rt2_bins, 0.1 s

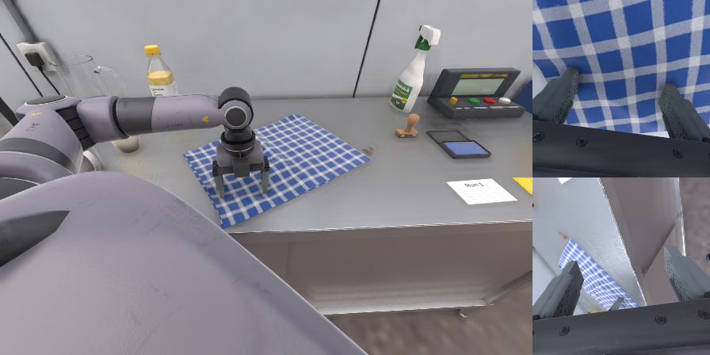R 487 -136 186, 33 46 -82, -69 -48 -55, 94. L 370 357 14, -1 0 -100, 77 -63 0, 93. Head 42 43. Camera 120 55 413, 54 49 -68, 67 -74 0

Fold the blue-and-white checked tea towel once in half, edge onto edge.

0 128 128 128 128 128 128 1 121 136 128 128 127 120 2 128 128
